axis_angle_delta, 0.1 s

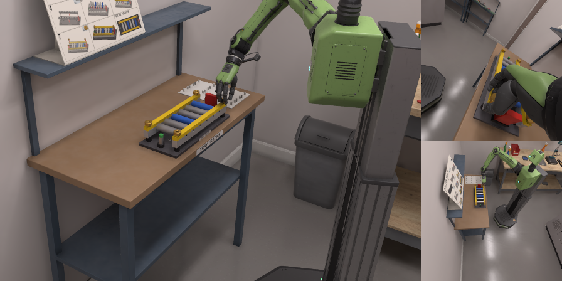R 390 -389 89, -2 5 -100, 48 88 3, 30, tips 15 24 124, 24 69 125, 6 70 126, -10 40 66. Base. Camera 319 1519 964, 6 -87 -49, -99 -9 5

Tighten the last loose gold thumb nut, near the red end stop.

position: 2.3 -1.8 0.1; rotation: -0.44 -0.13 -0.89 9.0; gripper: 3.5; thumb: 0.0 -0.4 0.0; index: 0.0 0.4 0.0; middle: 0.0 0.4 0.0; ring: 0.0 0.0 0.0
base: 0.0 0.0 0.0
